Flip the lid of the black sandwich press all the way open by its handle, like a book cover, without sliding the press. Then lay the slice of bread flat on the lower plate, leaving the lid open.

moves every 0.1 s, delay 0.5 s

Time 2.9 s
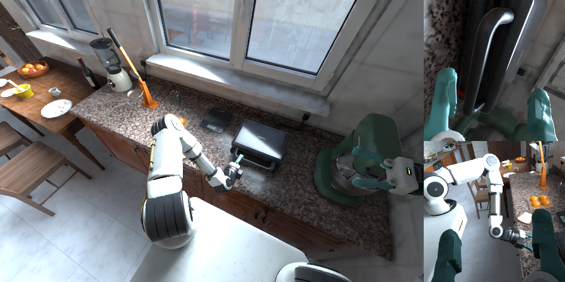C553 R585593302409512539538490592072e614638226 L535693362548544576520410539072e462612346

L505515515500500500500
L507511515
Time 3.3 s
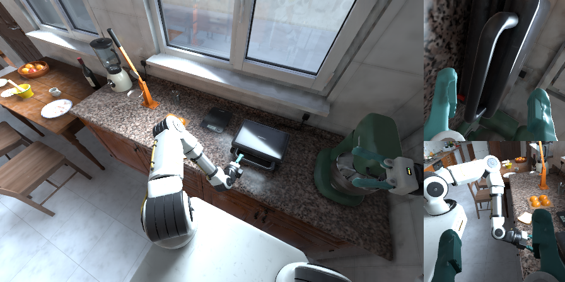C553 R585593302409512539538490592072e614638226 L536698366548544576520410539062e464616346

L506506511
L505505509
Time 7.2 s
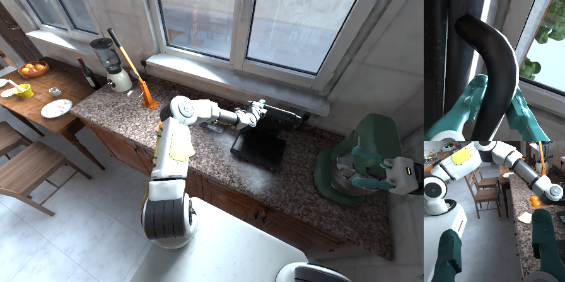C553 R585593303409512539538490592072e614638226 L564641421552521583510402519012e479593344

L509496519503499498500
L507497515
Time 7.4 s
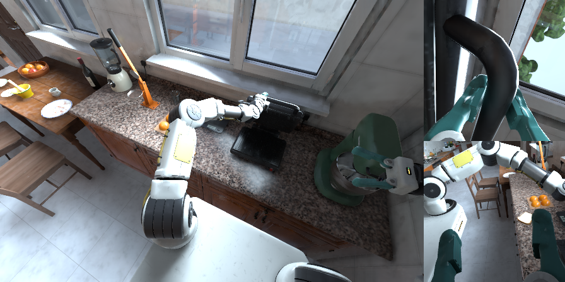C553 R585593302409512539538490592072e614638226 L568638428552519583509402517011e482595344

L503498508
hold
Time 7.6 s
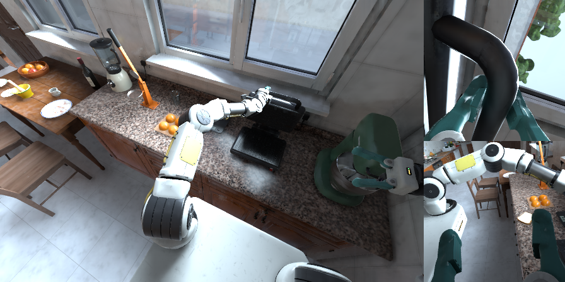C553 R585593302409512539538490592072e614638225 L572636438552515584507401513009e491604343

hold
hold
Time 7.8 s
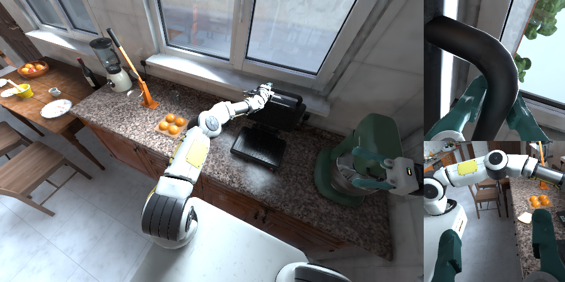C553 R585593302409512539538490592072e614638225 L575635443553514584506401512009e498610341

hold
L498499497500500500534
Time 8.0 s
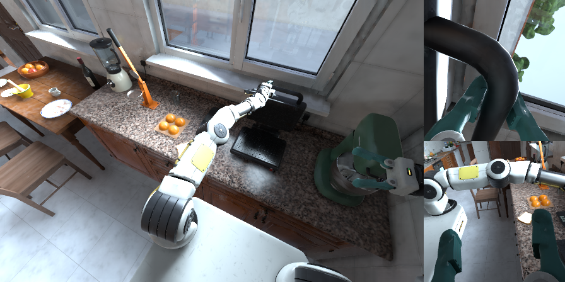C553 R585593302409512539538490592072e614638225 L577635446553512584506401511008e506617338

hold
hold
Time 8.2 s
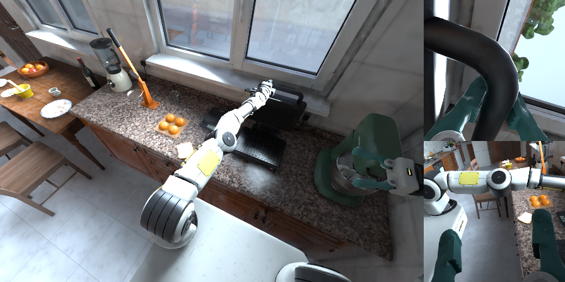C553 R585593302409512539538490592072e613638225 L576635446552512584505401511008e506618337

hold
hold
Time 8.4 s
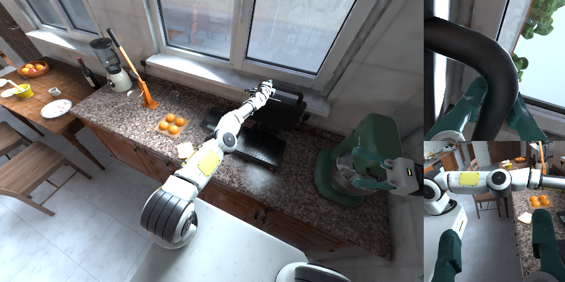C553 R585593302409512539538490592072e614638225 L577635446552512584505401510008e507618337

hold
hold
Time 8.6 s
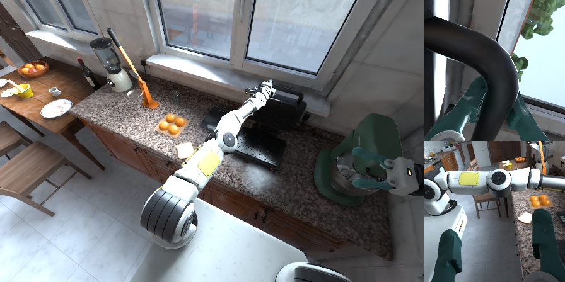C553 R585593302409512539538490592072e614638225 L577635446552512584505401510008e507618337

L494499494
L490498487
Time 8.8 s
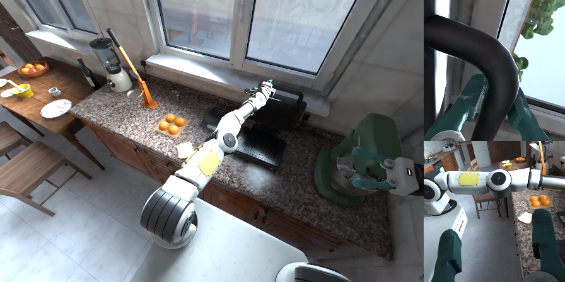C553 R585593302409512539538490592072e614638225 L577635446552512584505401510027e507619337

L485495482
R497499499 L485496481
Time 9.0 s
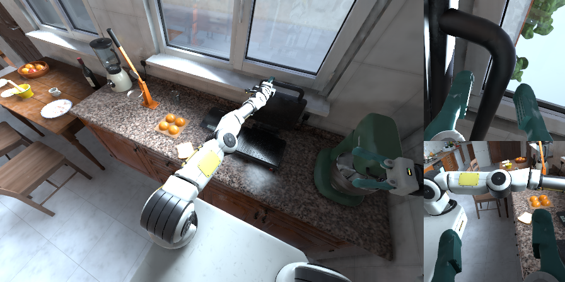C553 R585593302409512539538490592072e614638225 L577635446552512584505401510042e507619337

L487496482
L488498483e477487504
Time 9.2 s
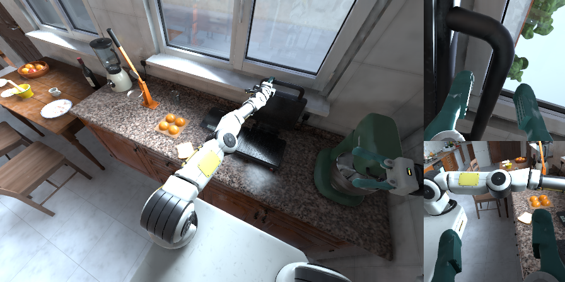C553 R585593302409512539538490592072e614638225 L577635446552512584506401510042e507619337

L479502479498500501500
L466509473496499502500
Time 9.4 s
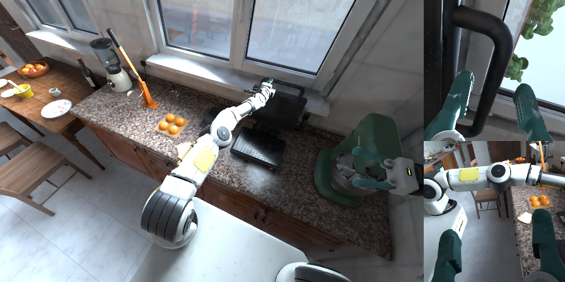C553 R585593302409512539538490592072e613638225 L575635445552512585506401510042e499612341

L454518473493499504500
L449525479491499505500
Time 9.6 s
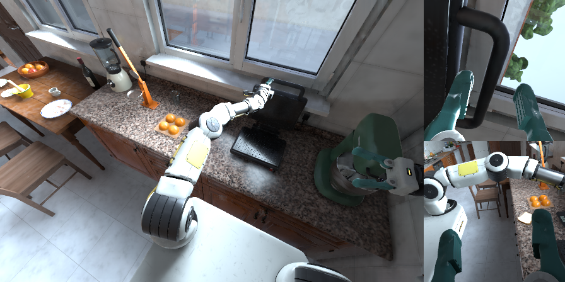C553 R585593302409512539538490592072e614639225 L573634440552512585505401510042e491604344

L449529485490499505500
L449532487490499505500
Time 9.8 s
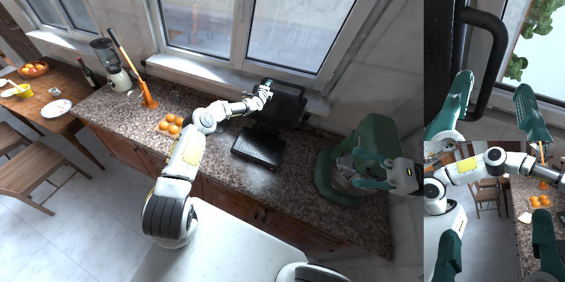C553 R585593302409512539538490592072e614639225 L571634438552512584506401510042e488603344

L449533487489499506500
L449532487489499506500
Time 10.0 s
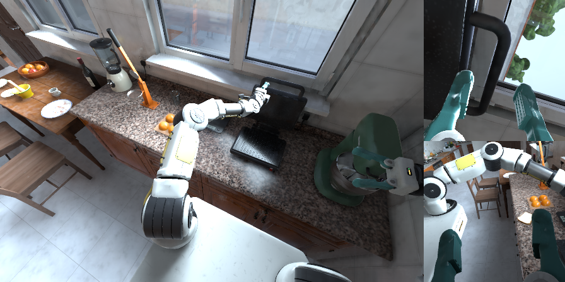C553 R585593302409512539538490592072e613638225 L565636432552514584507401513042e480598345

L448532486489499506500
L449531485489499506500
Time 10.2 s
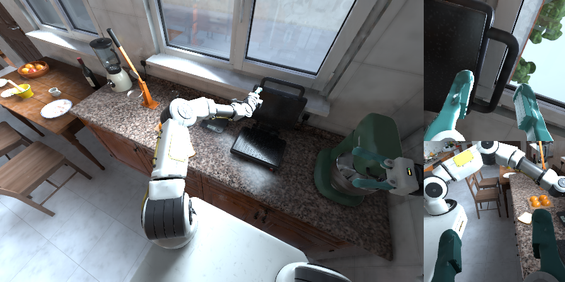C553 R585593302409512539538490592072e614638225 L556640428551521584510402518042e472594344

L449531485489499506500
L449532486490499506500
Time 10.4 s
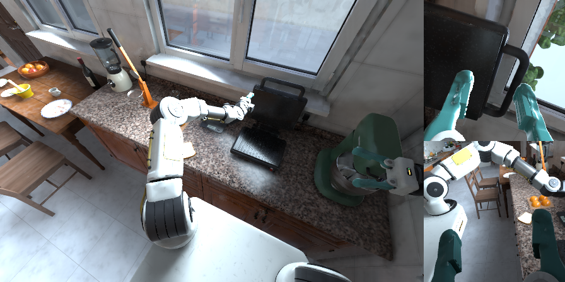C553 R585593302409512539538490592072e614638225 L546646425549528583513404525042e466592343

L449532486490499506500
L448533486489499506500
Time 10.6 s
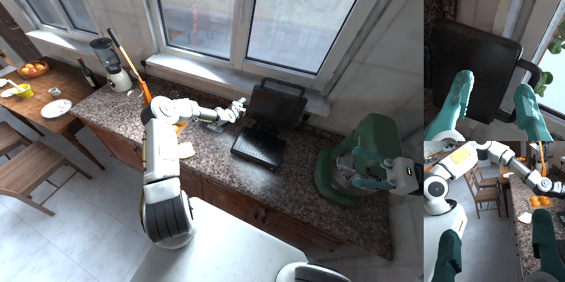C553 R585593302409512539538490592072e614638225 L537653423547536581517407531042e460590342

L449531486489499506500
L449531485489499506500
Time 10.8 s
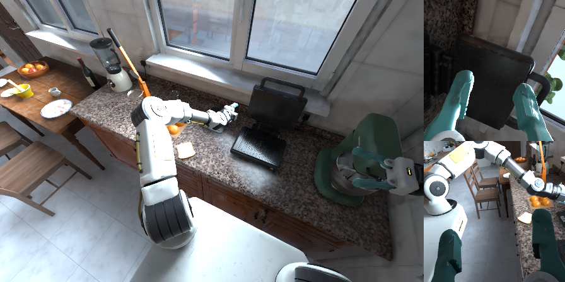C553 R585593302409512539538490592072e614638225 L525661419545545577521411540042e452589339

L449531485489499506500
L450530485490499506500
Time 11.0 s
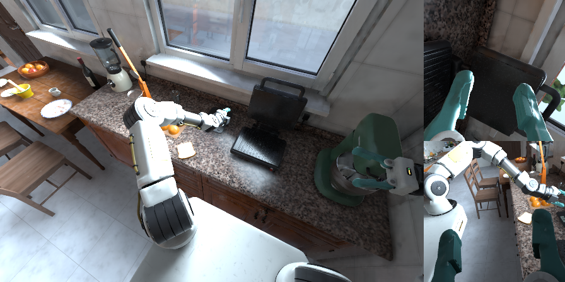C553 R585593302409512539538490592072e614638225 L518665418543550575523413544042e450589338

L450530485490499506500
L450531484489498507500
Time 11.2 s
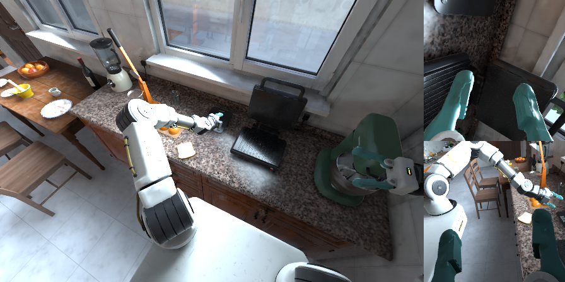C553 R585593302409512539538490592072e614638225 L505673414540558571527419552042e444589336

L450531484489498506500
L452529485490499506500
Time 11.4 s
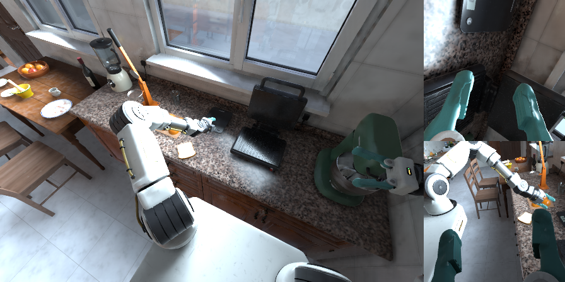C553 R585593302409512539538490592072e614638225 L498678412538563568529422556042e442589335

L465521489493499504500
L483509494
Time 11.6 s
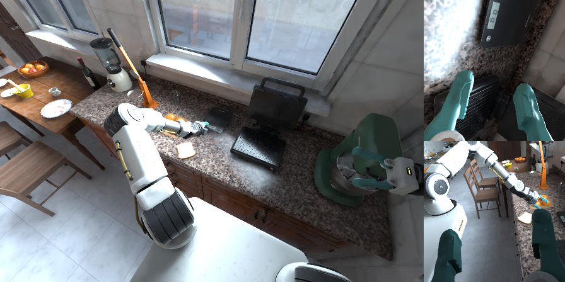C553 R585593302409512539538490592072e614638225 L488684409535569564532428561042e439590333

L496501498499500501500
hold
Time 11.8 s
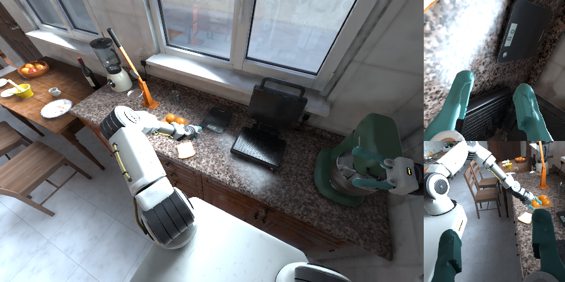C553 R585593302409512539538490592072e614638225 L478690406531575559534434567042e437591332

hold
L498519508
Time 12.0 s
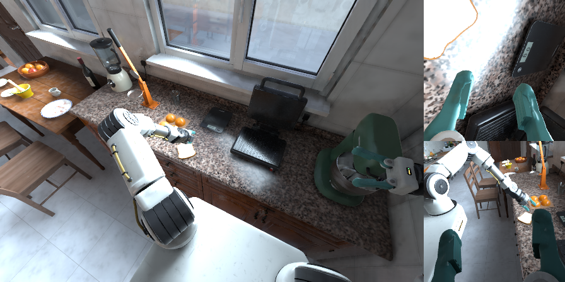C553 R585593302409512539538490592072e614638225 L467698403527581553536441572042e434594331

L495537516
L494544517
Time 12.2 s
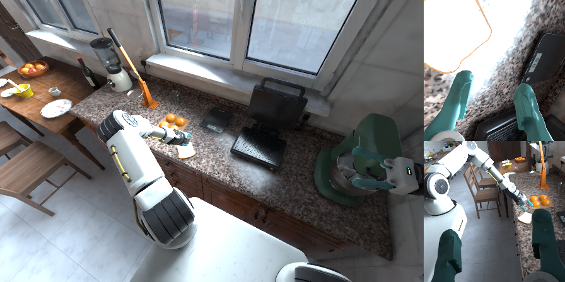C553 R585593302409512539538490592072e615638225 L465699403526582552536442573042e434594331

L495537513
L498529506
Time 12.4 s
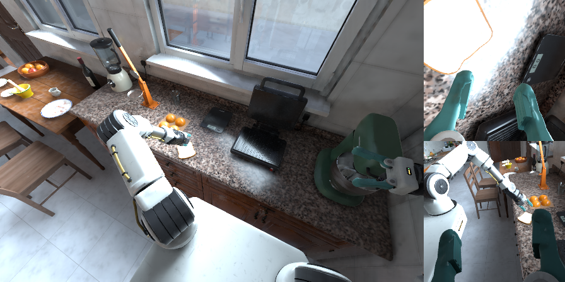C553 R585593302409512539538490592072e614638226 L465699403526582551537443573042e434594331

L498521499
L494511487506499498500
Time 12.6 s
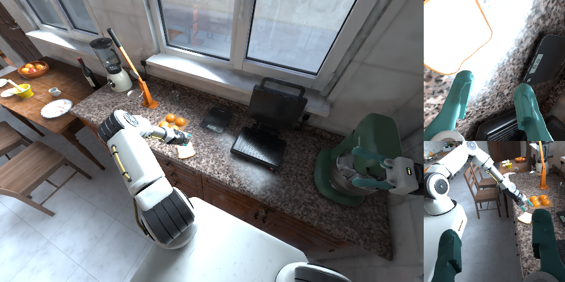C553 R585593302409512539538490592072e614638226 L464701404526582551537443573042e434596333

L489503477511499495500
L486497472514500493500
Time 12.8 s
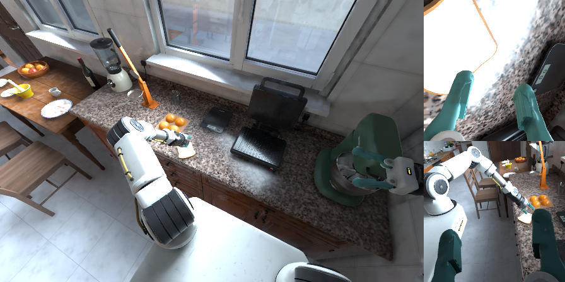C553 R585593302409512539538490592072e615638225 L463712408526582551537443573042e435610335

L485495471514500493500
L485496471514500492500
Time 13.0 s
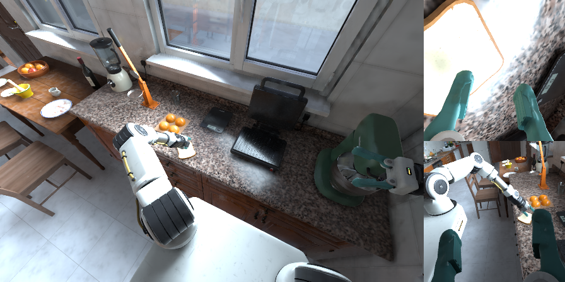C553 R585593302409512539538490592072e615638225 L463717409526582551537443573042e436613335

L486495472514500492500
L488488477513500494500
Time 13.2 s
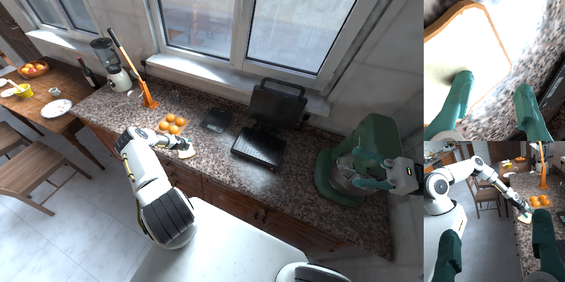C553 R585593302409512539538490592072e614638225 L461720406527580554536439571042e428618329

L490482480510500496500
L489486479508500496500
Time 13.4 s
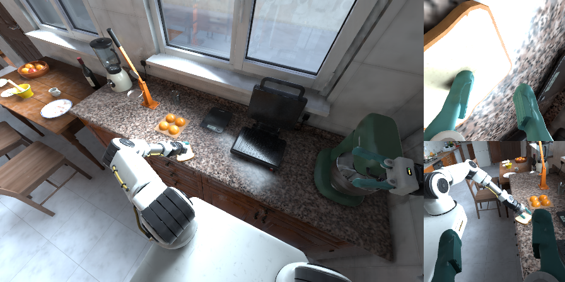C553 R585593302409512539538490592072e614638225 L459719401531573561533432565042e420624319

L487494474507500496500
L486499472507500496500
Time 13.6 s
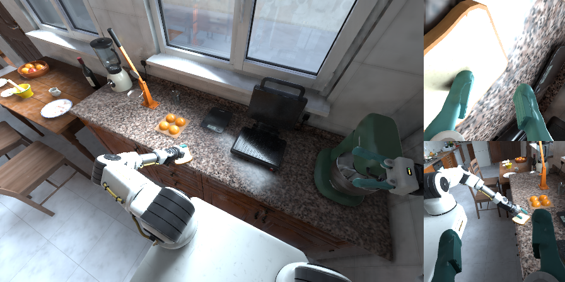C553 R585593302409512539538490592072e615638226 L457719397533568566530427561042e417628313

L487500472507501497500e512523452
L489500476506501497500e507510468
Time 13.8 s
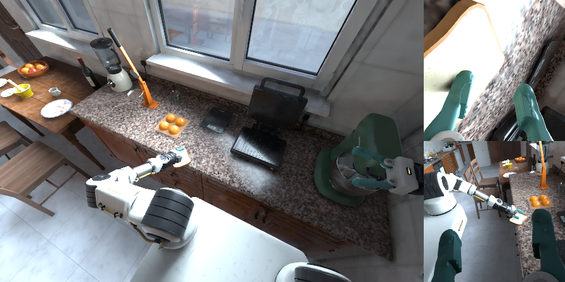C553 R585593303409512539538490592072e615638226 L455717392536561571527420554042e413635300

L492501481505501497500e499496486
L493502484504500498500e493487497
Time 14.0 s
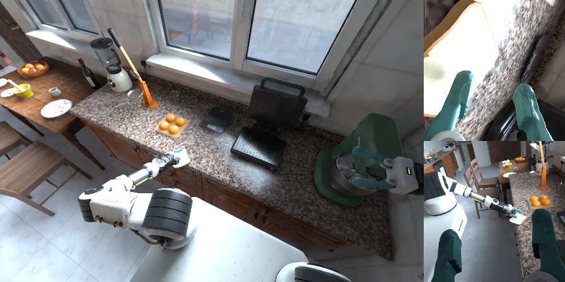C553 R585593303409512539538490592072e615638226 L452714387537555575524416549042e412641286

L492508488505500498500e497494500
L493518492506499498500e506510500
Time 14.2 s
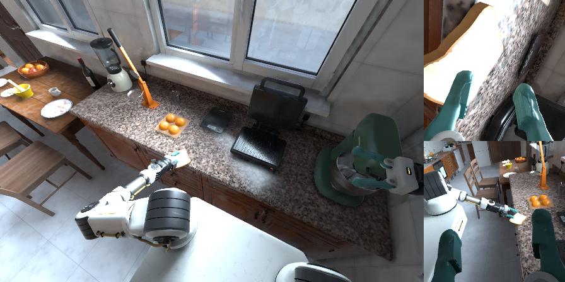C553 R585593303409512539538490592072e615638226 L449714381538551577522414545042e414645276

L496525497507500497500e513523503
L501527502506500497500e516527507
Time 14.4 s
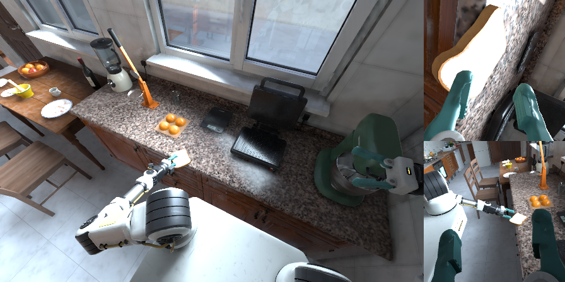C553 R585593303409512539538490592072e615638226 L447714378540548578521412543042e415646273

L505521509505500497500e515523512
L510513517
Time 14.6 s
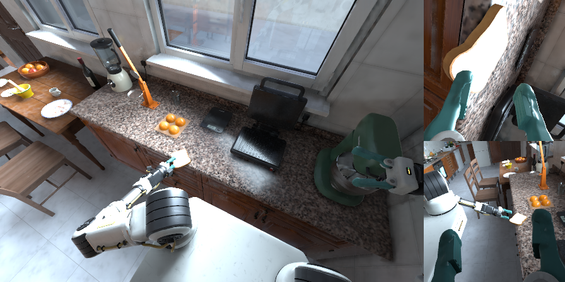C553 R585593303409512539538490592072e615638226 L446715375541545580520411540042e414644272

L511506521
L511502520
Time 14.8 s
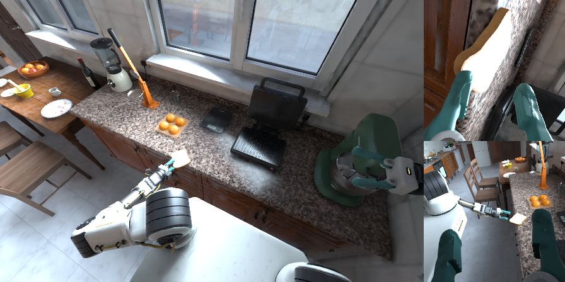C553 R585593303409512539538490592072e615638226 L444719373541540582518408536042e416648273

L507501514
L503500506
